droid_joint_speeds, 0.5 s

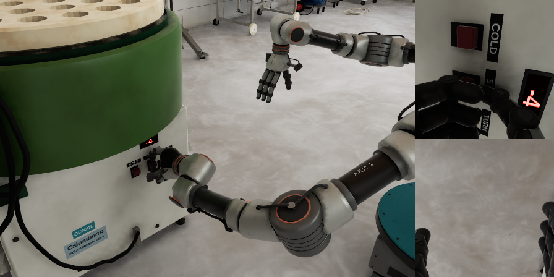R joints 81 -2 -68 65 71 -106 -27, 670 23 473, 0 0 -100, 0 100 0, 126, tips 0 -75 145, 23 74 147, 0 74 147, -23 74 147. L joints 28 60 -38 70 -83 6 -31, 736 539 378, 95 -4 -31, 31 -1 95, 0, tips 0 0 145, 23 -11 109, 0 -11 108, -23 -11 108. Torso joints 156. Camera -82 1077 1020, 63 -59 -51, -68 -73 0

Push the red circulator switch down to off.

[0.00, 0.00, 0.00, 0.00, 0.00, 0.00, 0.00, 0.00, 0.000, 0.000, 0.000, 0.000, 0.000, 0.000, 0.000, 0.000, 0.000, 0.000, 0.000, 0.000, -0.06, -0.05, 0.09, -0.02, 0.05, 0.01, -0.12, 1.00, 0.000, 0.000, 0.000, 0.000, 0.000, 0.000, 0.000, 0.000, 0.000, 0.000, 0.000, 0.000, 0.000]
